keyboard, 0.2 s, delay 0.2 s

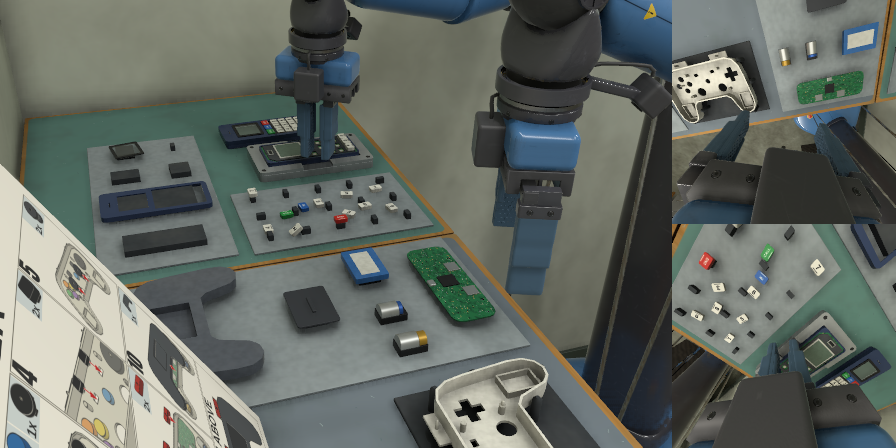R -19 406 871, 0 100 1, -96 0 28, 16. L 158 338 532, 0 100 0, 8 0 100, 94. Camera 448, 1 51 86, 100 -1 0

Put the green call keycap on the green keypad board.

R> a5 s17 e7
